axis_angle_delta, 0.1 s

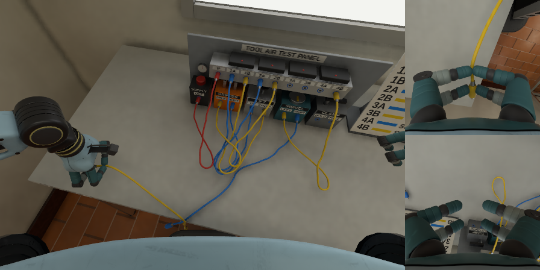R 303 -450 192, 0 0 -100, 0 100 0, 28, tips 19 -22 109, 19 22 109, -19 22 109, -19 -22 109. L 310 274 111, 0 0 -100, -100 0 0, 0, tips 19 7 108, 19 -8 107, -19 -11 107, -19 12 107. Base. Head 0 60. Camera 118 -1 614, 51 0 -86, 0 -100 0

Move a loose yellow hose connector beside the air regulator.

right position: 0.1 0.0 0.0; gripper: 2.8; thumb: 0.0 -0.1 0.0; index: 0.0 0.0 0.0; middle: 0.0 0.0 0.0; ring: 0.0 0.0 0.1
left position: 0.1 0.0 0.0; rotation: -0.93 0.36 0.11 0.1; thumb: 0.0 -0.9 -0.7; index: 0.0 1.2 -0.9; middle: 0.0 1.3 -0.9; ring: 0.0 -1.3 -1.0
base: 0.0 0.9 0.7
